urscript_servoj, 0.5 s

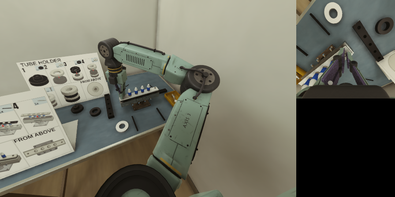R joints 55 110 -77 102 112 -98 -96, 694 5 123, 0 0 -100, 54 84 0, 5. Torso joints 618. Base. Head -16 43. Camera 236 -23 493, 70 -20 -68, -28 -96 0
servoj([0.9512, 1.9168, -1.3414, 1.7873, 1.9629, -1.7086, -1.6720])
rq_move(245)
set_torso([0.618])
set_base([0.000, 0.000, 0.0000])
set_head([-0.2813, 0.7493])

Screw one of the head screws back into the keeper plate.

servoj([0.9660, 1.9603, -1.3719, 1.7869, 1.9970, -1.6668, -0.5090])
rq_move(255)
